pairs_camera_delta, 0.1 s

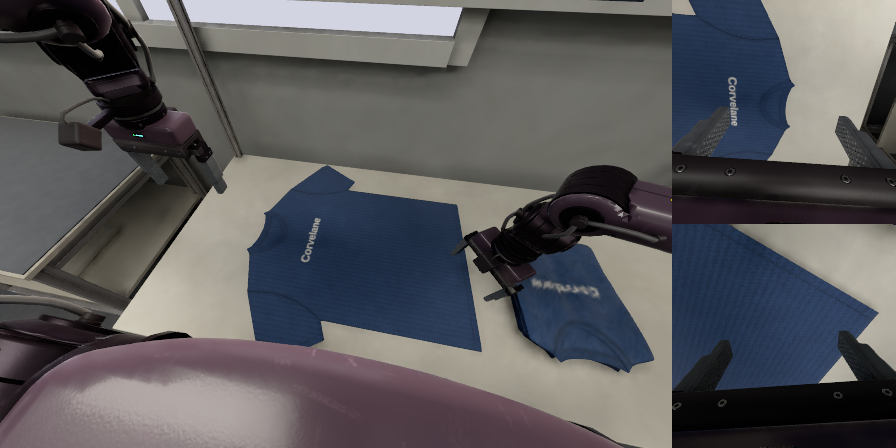R 327 117 538, -4 53 85, 38 79 -48, 110. L -266 -78 408, 0 59 81, -98 -15 11, 110. Base. Head 11 54. Camera 651, 0 -59 -81

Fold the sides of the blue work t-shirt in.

R: position x=+16 y=+18 z=-1 rotation rx=-2.0 ry=+8.3 rz=+10.7 | L: position x=+0 y=+0 z=+0 | base forward=+0 left=+0 turn_left=+0.0
